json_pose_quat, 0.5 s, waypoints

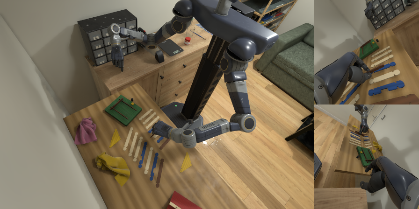R 465 -299 133, 5 15 -99, 34 93 16, 21, tips 15 22 124, 15 72 126, 6 43 74, -10 40 66, -21 39 60. L 489 190 58, 10 -32 -94, -35 88 -33, 0, tips 15 -37 125, 16 -52 126, 6 -43 70, -10 -41 62, -21 -40 56. Base. Camera 777 496 904, -37 -44 -82, -83 55 8
{"right": {"position": [0.465, -0.299, 0.133], "rotation": [0.013, 0.174, 0.981, 0.079], "gripper": 0.021, "thumb": [0.015, 0.022, 0.124], "index": [0.015, 0.072, 0.126], "middle": [0.006, 0.043, 0.074], "ring": [-0.010, 0.040, 0.066], "little": [-0.021, 0.039, 0.060]}, "left": {"position": [0.489, 0.190, 0.058], "rotation": [0.020, -0.186, 0.968, -0.167], "gripper": 0.000, "thumb": [0.015, -0.037, 0.125], "index": [0.016, -0.052, 0.126], "middle": [0.006, -0.043, 0.070], "ring": [-0.010, -0.041, 0.062], "little": [-0.021, -0.040, 0.056]}, "base": [0.000, 0.000, 0.000]}

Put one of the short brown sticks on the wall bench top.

{"left": {"position": [0.455, 0.283, 0.031], "rotation": [0.022, -0.164, 0.955, -0.247], "thumb": [0.014, -0.040, 0.125], "index": [0.017, -0.049, 0.125], "middle": [0.006, -0.043, 0.071]}}
